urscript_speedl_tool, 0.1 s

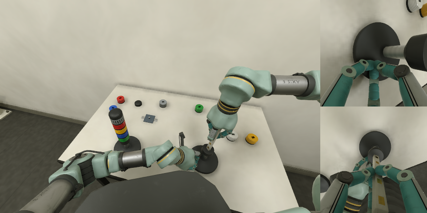R 204 447 288, 0 100 -1, 33 -1 -94, 3, tips 0 -6 145, 10 6 146, -10 5 146. L 160 614 263, 61 76 24, 71 -65 28, 0, tips 0 6 146, 5 -2 146, -5 -2 146. Base. Head -10 45. Camera 1389, 0 71 70, 100 0 0

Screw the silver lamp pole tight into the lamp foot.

speedl(in_tool([0.010, -0.001, 0.001, 0.00, -0.02, 0.71]), a=5) # right
rq_move(255) # right
set_thumb([0.000, 0.000, 0.000]) # right
set_index([0.000, 0.000, 0.000]) # right
set_middle([0.000, 0.000, 0.000]) # right
speedl(in_tool([0.000, 0.000, 0.000, 0.00, 0.00, 0.00]), a=5) # left
rq_move(165) # left
set_thumb([0.000, 0.000, 0.000]) # left
set_index([0.000, 0.000, 0.000]) # left
set_middle([0.000, 0.000, 0.000]) # left
set_base([0.000, 0.000, 0.00])
set_head([0.00, 0.00])
